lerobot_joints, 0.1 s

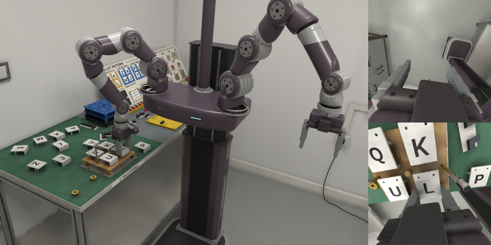R joints 35 41 47 124 0 -31 55, 184 -274 66, 0 0 -100, -100 -1 0, 52. L joints 72 22 0 116 0 41 -72, 174 529 323, 0 0 -100, 0 -100 0, 94. Torso joints 845. Base. Camera 1167 547 817, -80 -42 -43, -48 88 4
{"right_j1.pos": 35.1, "right_j2.pos": 41.3, "right_j3.pos": 46.8, "right_j4.pos": 123.7, "right_j5.pos": -0.2, "right_j6.pos": -31.4, "right_j7.pos": 54.5, "right_grip.pos": 55, "left_j1.pos": 71.6, "left_j2.pos": 22.3, "left_j3.pos": 0.4, "left_j4.pos": 116.1, "left_j5.pos": 0.0, "left_j6.pos": 41.2, "left_j7.pos": -71.6, "left_grip.pos": 100, "t1.pos": 845.2, "forward.pos": 0.0, "left.pos": 0.0, "turn_left.pos": 0.0}

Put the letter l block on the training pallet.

{"right_j1.pos": 34.8, "right_j2.pos": 41.7, "right_j3.pos": 47.0, "right_j4.pos": 123.3, "right_j5.pos": -0.2, "right_j6.pos": -31.6, "right_j7.pos": 54.7, "right_grip.pos": 45, "left_j1.pos": 71.6, "left_j2.pos": 22.3, "left_j3.pos": 0.4, "left_j4.pos": 116.1, "left_j5.pos": 0.0, "left_j6.pos": 41.2, "left_j7.pos": -71.6, "left_grip.pos": 100, "t1.pos": 845.3, "forward.pos": 0.1, "left.pos": 0.0, "turn_left.pos": 0.0}
